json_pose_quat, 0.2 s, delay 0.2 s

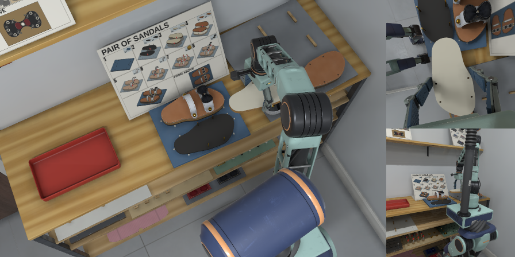R 421 -157 132, 0 -1 -100, 100 5 0, 104. Base. Camera -124 277 1428, 38 -13 -92, -44 -90 -5
{"arm": {"position": [0.421, -0.157, 0.132], "rotation": [0.006, 0.689, 0.725, -0.003], "gripper": 0.104}, "base": [0.000, 0.000, 0.000]}

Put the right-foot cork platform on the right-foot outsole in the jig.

{"arm": {"position": [0.407, -0.099, 0.130], "rotation": [0.000, 0.692, 0.722, -0.004], "gripper": 0.092}, "base": [0.000, 0.000, 0.001]}
